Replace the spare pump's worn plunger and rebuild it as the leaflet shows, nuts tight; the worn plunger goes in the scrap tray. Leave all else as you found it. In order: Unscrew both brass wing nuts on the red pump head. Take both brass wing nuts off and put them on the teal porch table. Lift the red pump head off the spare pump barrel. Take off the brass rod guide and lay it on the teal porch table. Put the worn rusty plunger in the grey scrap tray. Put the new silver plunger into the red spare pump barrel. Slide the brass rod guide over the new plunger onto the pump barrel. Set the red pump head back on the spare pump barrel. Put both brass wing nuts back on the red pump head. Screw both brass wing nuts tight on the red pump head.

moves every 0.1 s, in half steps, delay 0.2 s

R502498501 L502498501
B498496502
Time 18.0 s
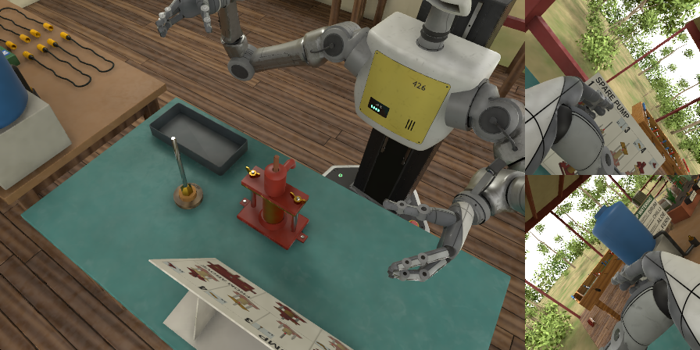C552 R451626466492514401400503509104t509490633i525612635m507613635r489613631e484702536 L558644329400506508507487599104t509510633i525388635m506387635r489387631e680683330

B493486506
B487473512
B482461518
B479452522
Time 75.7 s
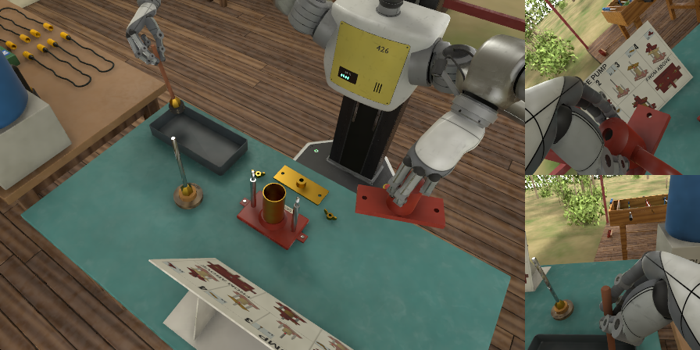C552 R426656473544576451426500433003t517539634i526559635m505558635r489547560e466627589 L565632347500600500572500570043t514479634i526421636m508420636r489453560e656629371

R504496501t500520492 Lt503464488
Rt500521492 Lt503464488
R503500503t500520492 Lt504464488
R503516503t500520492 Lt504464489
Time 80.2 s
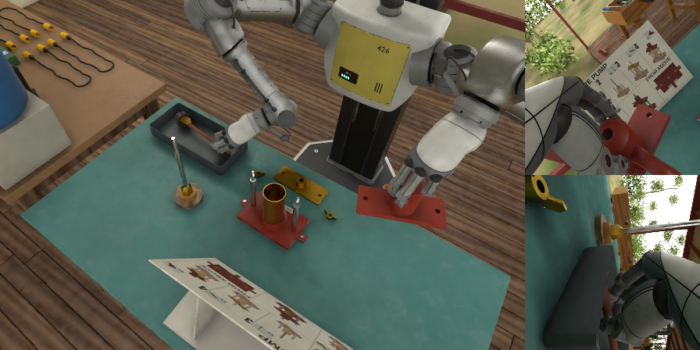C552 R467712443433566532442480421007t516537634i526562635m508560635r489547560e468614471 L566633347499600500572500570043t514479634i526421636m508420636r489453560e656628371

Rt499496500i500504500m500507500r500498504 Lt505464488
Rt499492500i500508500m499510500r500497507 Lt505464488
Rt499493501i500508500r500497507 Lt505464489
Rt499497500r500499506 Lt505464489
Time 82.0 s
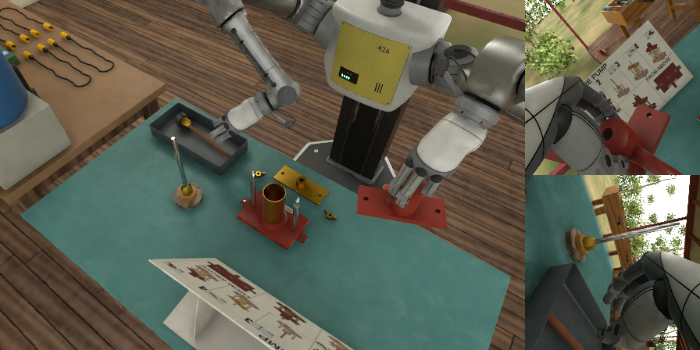C552 R469694439442577525436475427028t515528635i525573635m506573636r489544571e465600488 L566633347499600500572500570043t514479634i526421636m507420636r489453560e656628371

R469458492465512473500 Lt505464489
R468460493465512473500 Lt505464489
R468460495465512473500 Lt505464489
R466460495465514473500 Lt505464488
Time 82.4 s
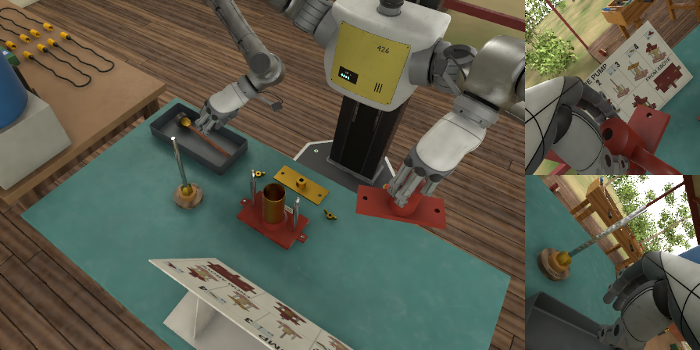C552 R463686436461592508424472441028t515528634i525573635m507573636r489544571e457599509 L565633347499600500572500570043t514479634i526421636m507420636r489453560e656628371

R467462493465514473500 Lt505464488
R468462493463512472500 Lt505464489
R470462494465512473500 Lt505464489
R468462493465512473500 Lt505464489
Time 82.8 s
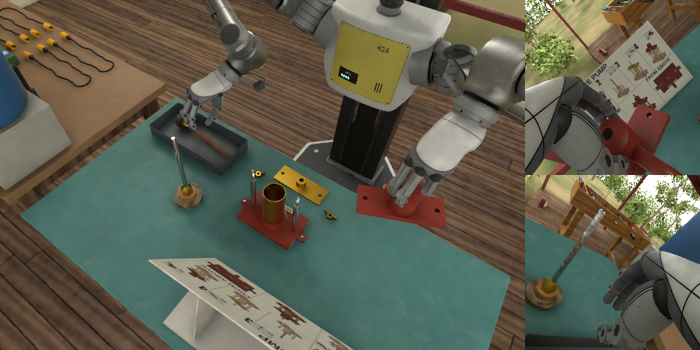C552 R456678433480597486413476457028t515528634i525573635m507573636r489544571e453603527 L565632347499600500572500570043t514479634i526421636m507420636r489453560e656628371

R468464493465512473500e494516553 Lt506464488
R470464494465512473500 Lt506464488
R470464494465514473500 Lt506464489
R469464492465514473500 Lt506464489
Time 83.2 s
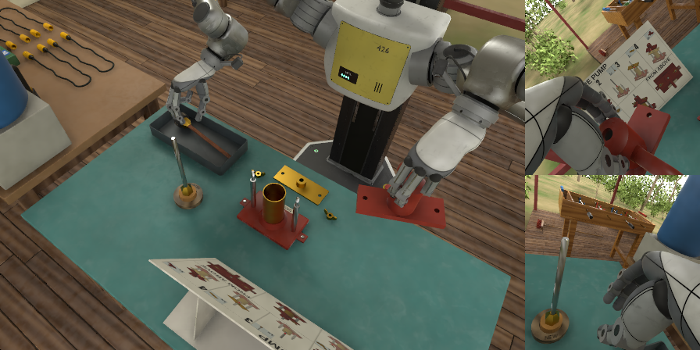C552 R450670430497592462406484470028t515528634i525573635m507573636r489544571e452607540 L565632347499600500572500570043t514479634i526421636m507420636r489453560e656628371

R474466485466512476500 Lt506464488
R485474463473508480500 Lt506464488
R499484442483506488500 Lt506464488
R506492445491504495500 Lt506464489
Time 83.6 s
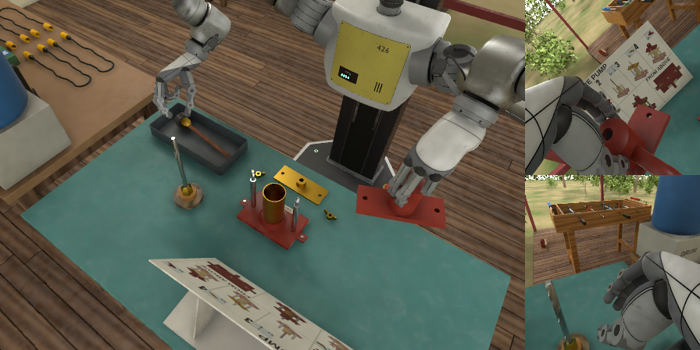C552 R444662425509579440402497482028t515528634i525573635m507573636r489544571e451610544 L565632347500600500572500570043t514479634i526421636m507420636r489453560e656628371

R507496460 Lt506464489
R506496483 Lt506464488
Lt506464488
R501498504 Lt506464488
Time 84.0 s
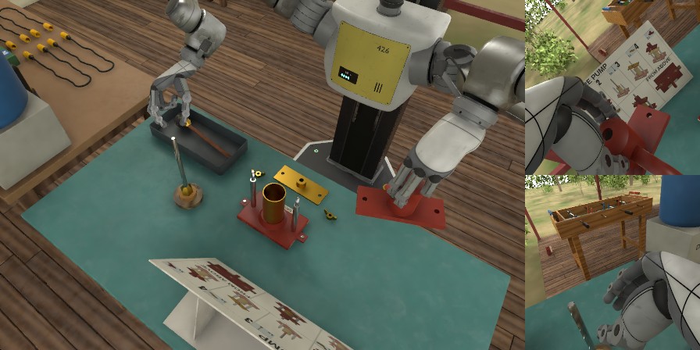C552 R445661414511576435401500484028t515528634i525573635m507573636r489544571e450609536 L565633346500600500572500570043t514479634i526421636m507420636r489453560e656628371

Lt506464488
Lt506464488
Lt506464488
Lt506464489
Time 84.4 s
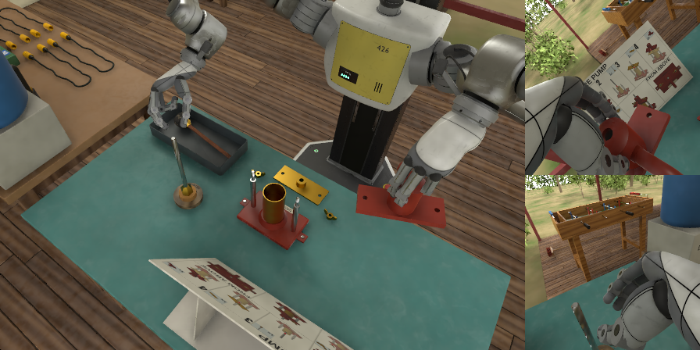C552 R445661414510575435401500484028t515528634i525573635m507573636r489544571e450609535 L565632347500600500572500570043t514479634i526420636m507420636r489453560e656628371

R498498506 Lt506464489
Lt506464488
Lt506464488
hold
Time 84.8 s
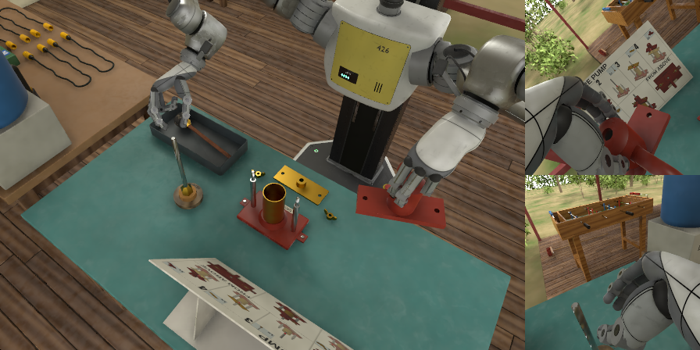C552 R445661414510575435401500484028t515528634i525573635m507573636r489544571e450609536 L565632347500600500572500570043t514479634i526420636m507420636r489453560e656628371

hold
R505510491e501496479
R507524479
R509534467
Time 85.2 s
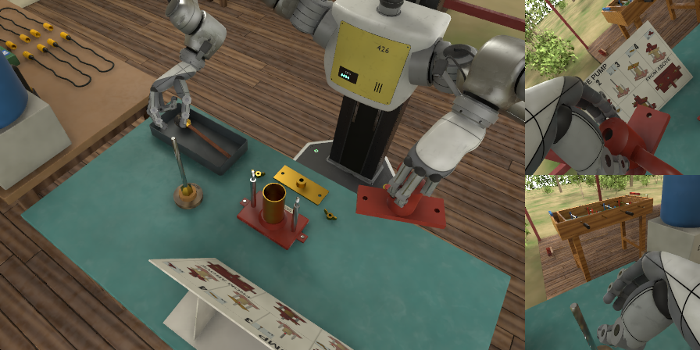C552 R445661414510575435401500484028t515528634i525573635m507573636r489544571e450609534 L565632347500600500572500570043t514479634i526420636m507420636r489453560e656628371

R508540465
R509538467
R508534471
R505526479
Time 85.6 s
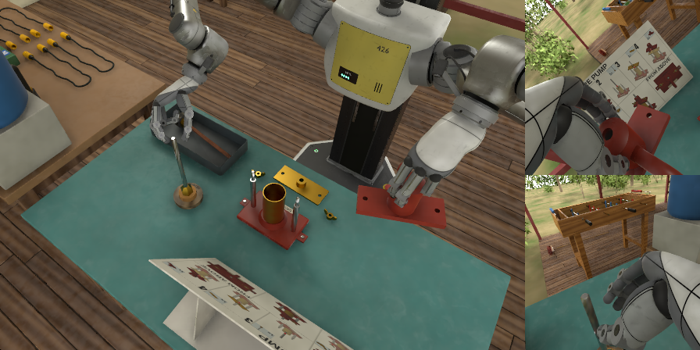C552 R446670406510576435401500484028t515528634i525573635m507573636r489544571e449611525 L565633347500600500572500570043t514479634i526420636m507420636r489453560e656628371

R505518487
R502508494
R500500500500500500500
hold
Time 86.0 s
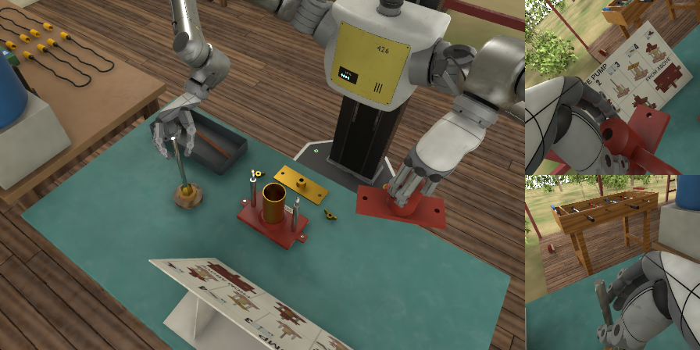C552 R447675401510576435401500484028t515528634i525573635m507573636r489544571e449613519 L565633347500600500572500570043t514479634i526420636m507420636r489453560e656628371

hold
R501498504t501503500i500498500m500497500
Rt501506500i500495500m500494500
Rt501506500
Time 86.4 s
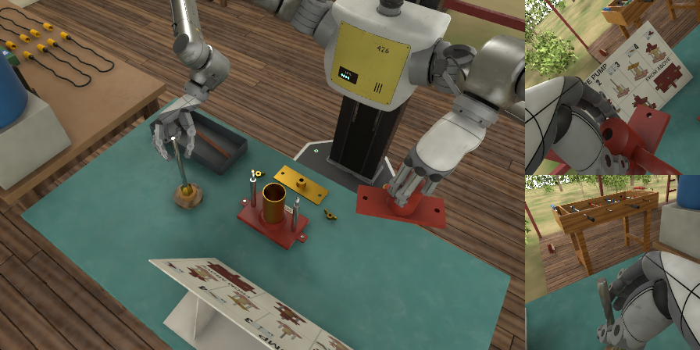C552 R447675401510576435401500484027t515529634i525572635m507572636r489544571e449613519 L565632347500600500572500570043t514479634i526420636m507420636r489453560e656628371

Rt501505500i500495500m500494500
Rt501505500i500495500m500494500
Rt501505500i500495500m500494500
Rt501505500i500495500m500494499
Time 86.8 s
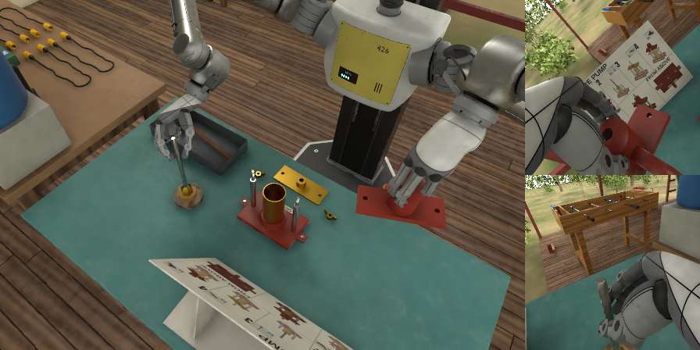C552 R447675401510576435401500484013t516536634i525566636m507564636r489544571e449613519 L565633347500600500572500570043t514479634i526420636m507420636r489453560e656628371

Rt500503500i500495500m500499499
Rt500500499i500494500
Rt501505498i500498499m500496498
Rt501514495i499495497m500492497r500500498
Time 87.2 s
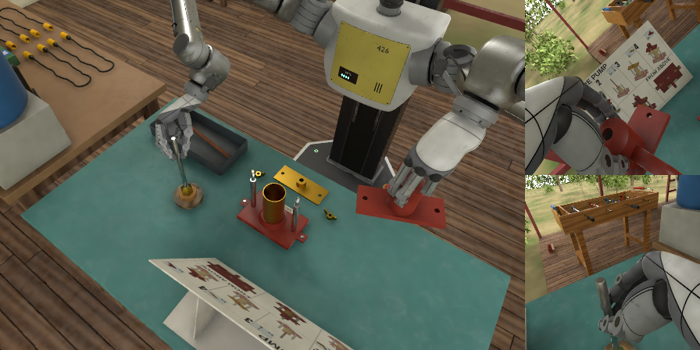C552 R447675401510576435401500484007t516538635i526561636m507562636r489544571e449613519 L565632347500600500572500570043t514479634i526420636m507420636r489453560e656628371

Rt502519494i498493497m500491497r500500497
Rt502518494r500500497
Rt502517494r500500497
Rt502516495m499491496r500500497
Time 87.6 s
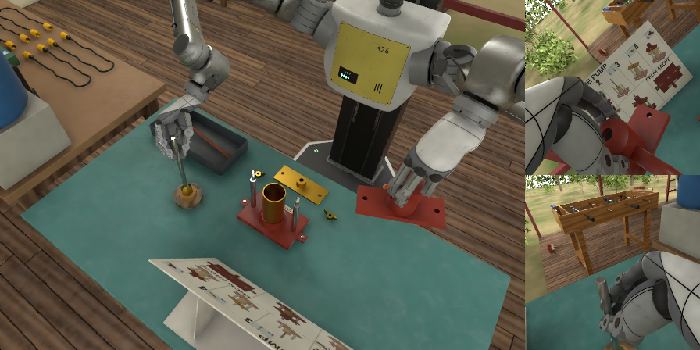C552 R447675401510576435401500484005t517540634i526560636m507561636r489544568e449613519 L565633347500600500572500570043t514479634i526420636m507420636r489453560e656628371

Rt502516495r500500497
Rt502516495r500501497
R501494503t502517494r500501497
R501482503t502517494r500501497
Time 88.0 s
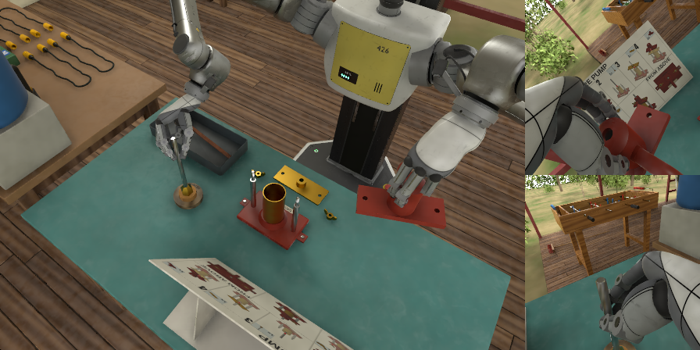C552 R447675401510576435401500484005t517540634i525560636m507561636r489544564e449613519 L565632347500600500572500570043t514479634i526420636m507420636r489453560e656628371

R501468503t502518494i498492497
R502452505t502520493i498491496m499490495r500501498
R502440505t502522492i498489496m499489495e508478507
R501426504t502523491i498489495m499488494r500501499e512474508
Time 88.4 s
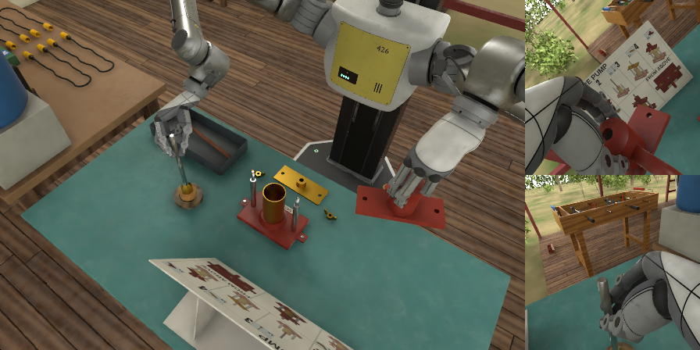C552 R447670401510576436401500484004t517540634i525560636m507561636r489545561e449611520 L565633347500600500572500570043t514479634i526420636m507420636r489453560e656628371

R501414504t502522491e512474508
R501406504t502522491e512476508
R503402503t502522491e513474505
R505404504t502522491
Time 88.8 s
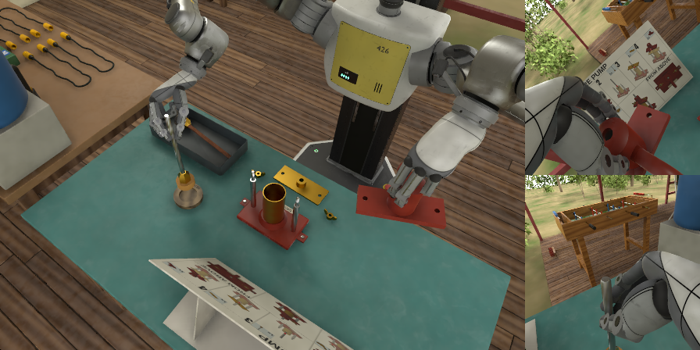C552 R447653401510576436401500484003t517541634i525560635m507561635r489546560e452605523 L565632347500600500572500570043t514479634i526420636m507420636r489453560e656628371

R509406503t502522491
R527412496t502522491
R546426490t502522491
R566450487t502522491
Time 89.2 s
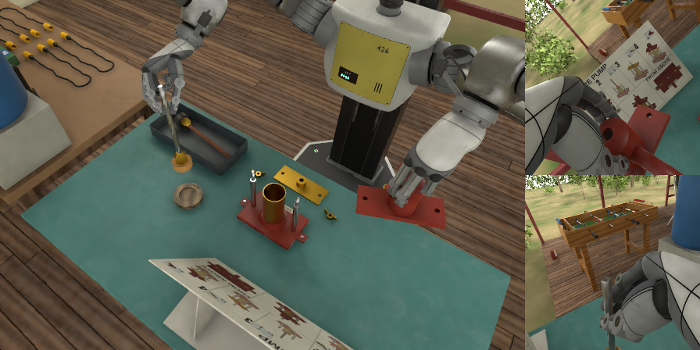C552 R450633401510576436401500484004t517541634i525560635m507561635r489546560e455599524 L565632347500600500572500570043t514479634i526420636m507420636r489453560e656628371

R577472484t502522491e524470462
R584488482t502522491e526472456
R584496482t502522491e526476454
R582498484t501522491
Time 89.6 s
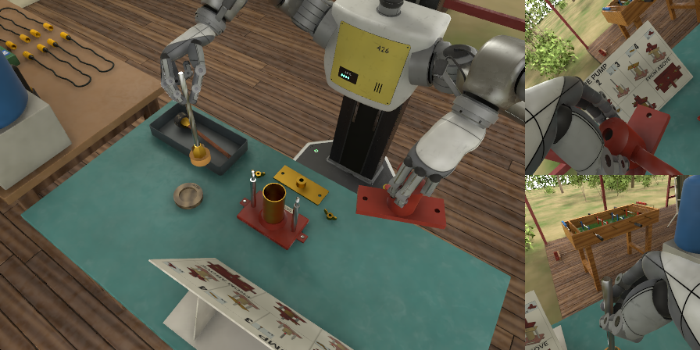C552 R466627396510576435401500484003t517541634i525560635m507561635r489546560e460593517 L565633347500600500572500570043t514479634i526420636m507420636r489453560e656628371

R582498484t501522491
R584498484t501522491
R584498484t501522491
R582496484t501522491
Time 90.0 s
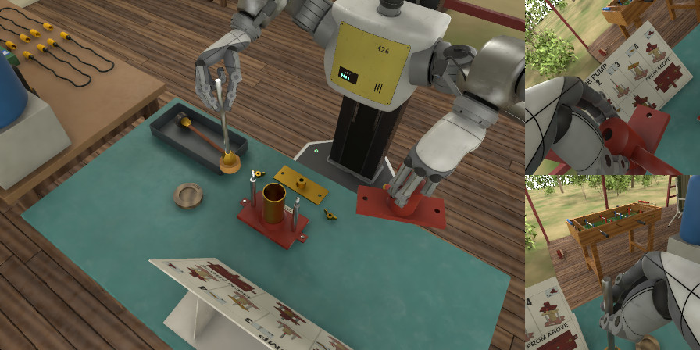C552 R484627391510576435401500484003t517541634i525560635m507561635r489546560e467588506 L565633347500600500572500570043t514479634i526420636m507420636r489453560e656628371

R579500485t501521492e541480448
R572510487t501521491e538484452
R560522491t501522491e530494455
R535536497t501522492
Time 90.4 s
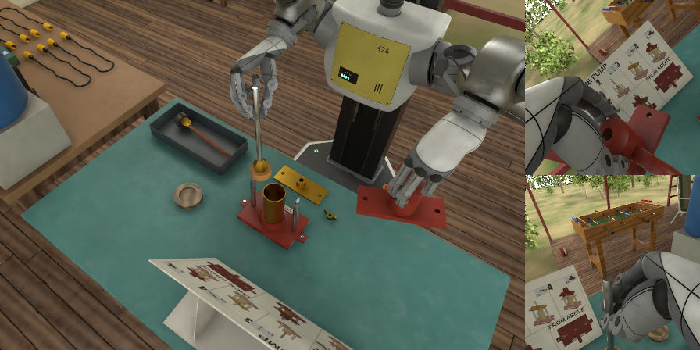C552 R501628387510576435401500484003t517541634i525560635m507561635r489546560e475583496 L566633346500600500572500570043t514479634i526420636m507420636r489453560e656628371

R512544502t501521492
R501540504t501521492
R498528506t501522491
R500512506t501522491
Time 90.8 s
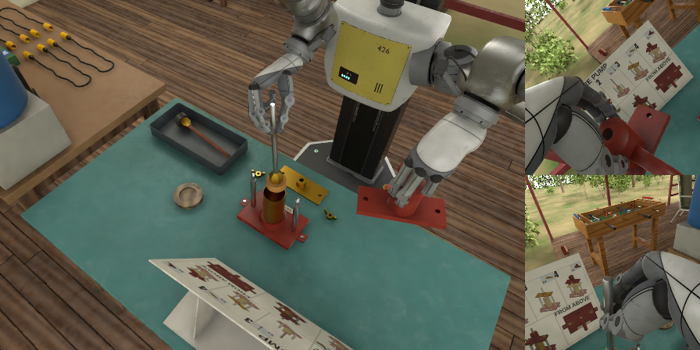C552 R506638385510576435401500484004t517541634i525560635m507561635r489546560e476585491 L565633346500600500572500570043t514479634i526420636m507420636r489453560e656628371

Rt501522491
R501496504t501522491
Rt501522491
Rt501522491
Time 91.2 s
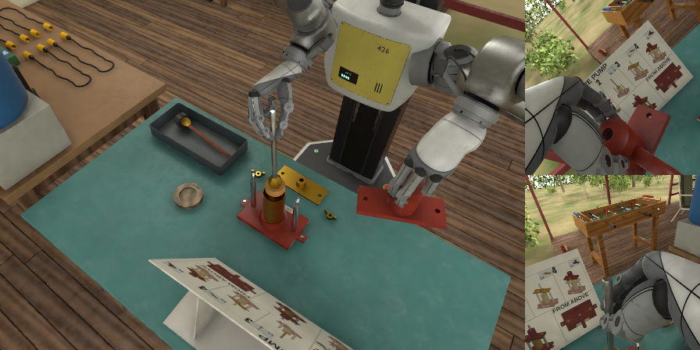C552 R506640386510576435401500484003t517541634i525560635m507561635r489546560e476585490 L566633347499600500572500570043t514479634i526420636m507420636r489453560e656628371

Rt501522491
R500494506t501522491
R499494508t501522491
Rt500522491
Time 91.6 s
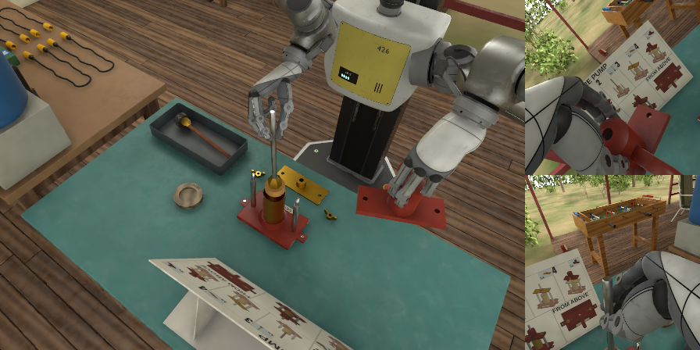C552 R506640385510576435401500484003t517541634i525560635m507561635r489546560e476585490 L565633346500600500572500570043t514479634i526420636m507420636r489453560e656628371

Rt500522491
Rt500522491
Rt500522491
R499500504t500522491
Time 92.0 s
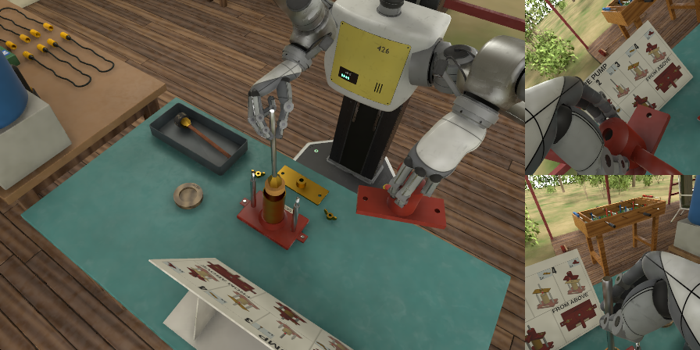C552 R505640386510576435401500484003t517541634i525560635m507561635r489546560e476585491 L565633347500600500572500570043t514479634i526420636m507420636r489453560e656628371

R498506506t500522491
R497512508t500522491
R498514506t500522491
R499514504t500522491
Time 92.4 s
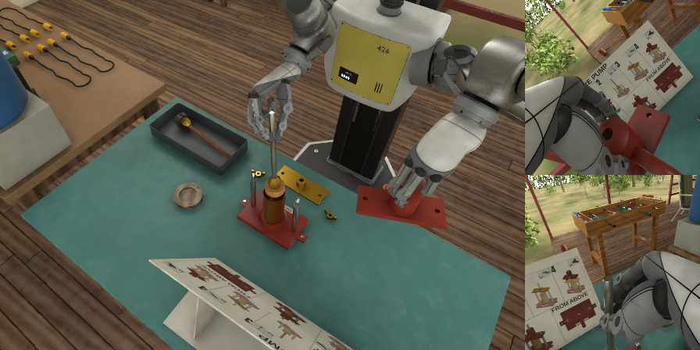C552 R505642386510576435401500484003t517541634i525560635m507561635r489546560e475586490 L565633347499600500572500570043t514479634i526420636m507420636r489453560e656628371

R501514504t500522491
R500510506t500522491
Rt500521491
Rt500522491
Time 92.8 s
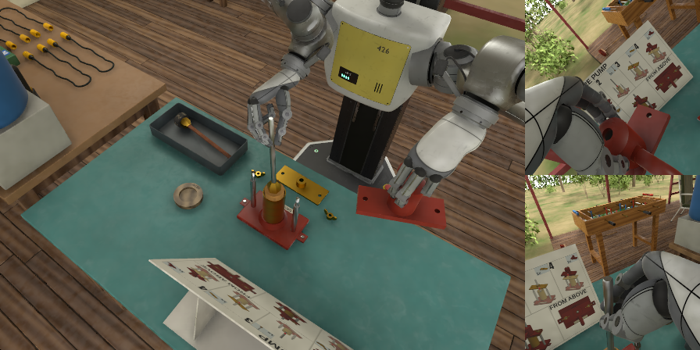C552 R505646386510576435401500484003t517541634i525560635m507561635r489546560e475587489 L565633346499600500572500570043t514479634i526420636m507420636r489453560e656628371

Rt500522491
Rt500522491
R501504503t500521491
R502520501t500521491
R504534499t500522492
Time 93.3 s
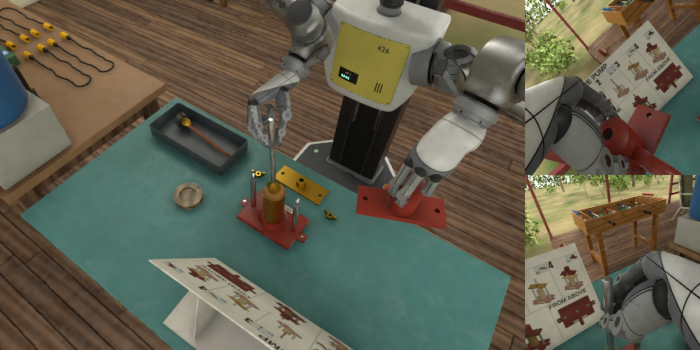C552 R505646386510576435401500484003t517541634i525560635m507561635r489546560e475588489 L565633347500600500572500570043t514479634i526420636m507420636r489453560e656628371

R505544498t500522492i498490496m499489495e505516472
R508548496t500522492e507516468
R508548496t500522491
R507546498t499522491
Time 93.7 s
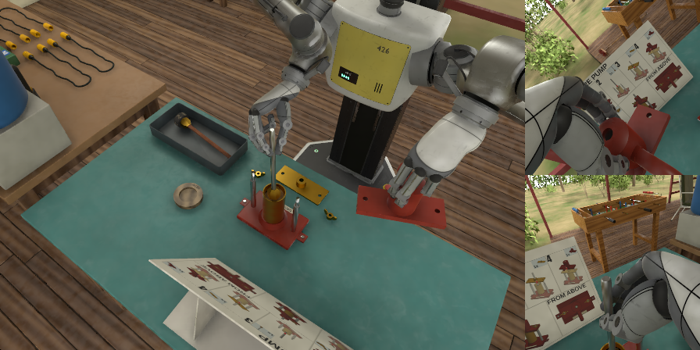C552 R506655384510576435401500484004t517541634i525560635m506561635r489546560e476590484 L565633346500600500572500570043t514479634i526420636m507420636r489453560e656628371

R505542498t499522491
R504536499t499522491
R501526503t499522491
R501514504t499522491
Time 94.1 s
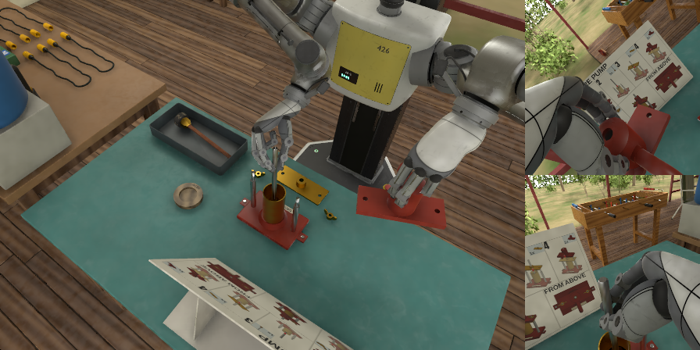C552 R507666383510576436401500484004t517541634i525560635m506561635r489546560e476595478 L565633347500600500572500570043t514479634i526420636m507420636r489453560e656628371

R500504506t499522491
Rt499522491
Rt499522491
Rt499522491
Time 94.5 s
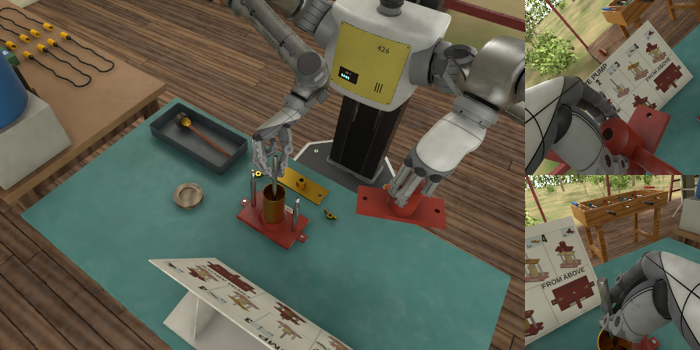C552 R507669383510576435401500484004t517541634i525560635m506561635r489546560e476596477 L565633347499600500572500570043t514479634i526420636m507420636r489453560e656628371

R501498503t499511496i499495498m500494497
Rt500501500i500499500m500499500
R499498504t500499500i500501500m500501500
hold
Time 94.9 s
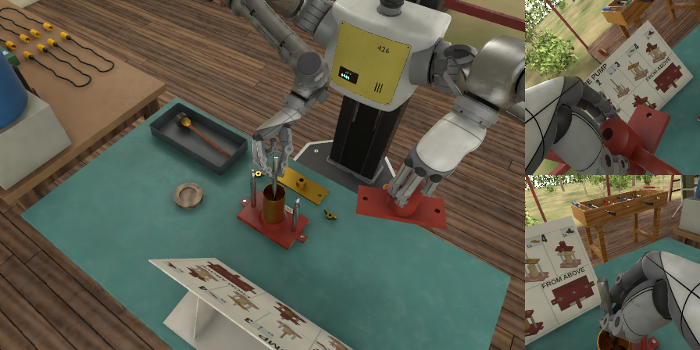C552 R508669383510576435401500484005t517539635i526561635m506561635r489546560e476596477 L565633347499600500572500570043t514479634i526420636m507420636r489453560e656628371

Rt500500499i500501499m500502500
Rm500502500
R501498504t499496499i500505500m500506500r500500501
Rt499492500i500509501m500508500r500498505
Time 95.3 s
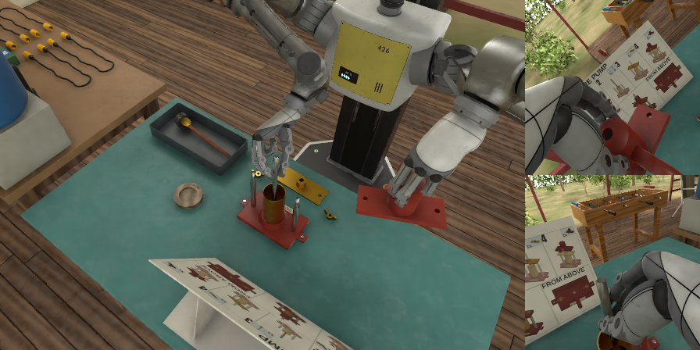C552 R507669383510576435401500484009t516538634i526562635m506563635r489546560e476596477 L565633347500600500572500570043t514479634i526420636m507420636r489453560e656628371

Rt498488500i500511501m500510500r500499506
Rt499493500i500506500m501506500r500499506
Rr500499505
Rt500501500r500499504
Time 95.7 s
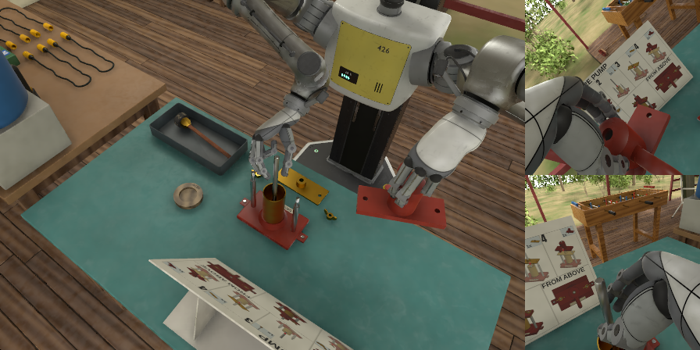C552 R507669383510576435401500484030t515527634i526573635m506573635r489545566e476596477 L565633347499600500572500570043t514479634i526420636m507420636r489453560e656628371

Rr500499503
hold
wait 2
R499490510
R497476522
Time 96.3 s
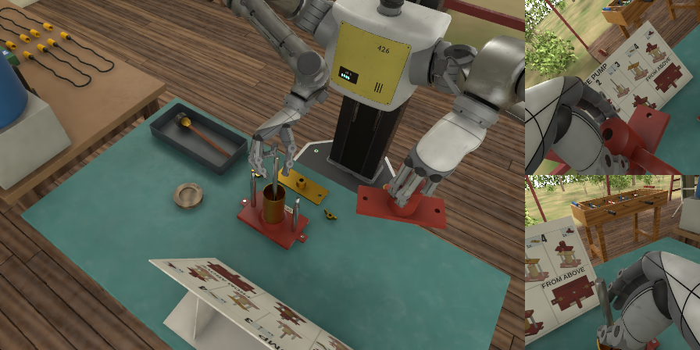C552 R507669383510576435401500484029t515528634i526573635m507573635r489543571e476596477 L565633347499600500572500570043t514479634i526420636m507420636r489453560e656628371

R497464539t499496500i500504500m500504500
R498456554t499493500i500508500m500507500
R506462568t499491500i500509500m500509500e492472548
R515478579e496474543
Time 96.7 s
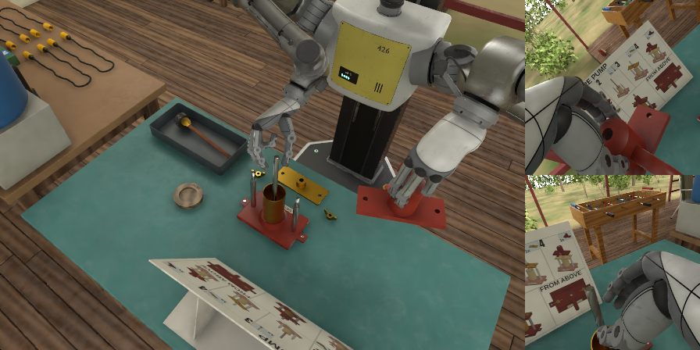C552 R507661392510575435401500484040t514523634i526579635m507579635r489543571e474592484 L565633347499600500572500570043t514479634i526420636m507420636r489453560e656628371

R516490575i500503500e497482535
R514494558
R509498535
hold
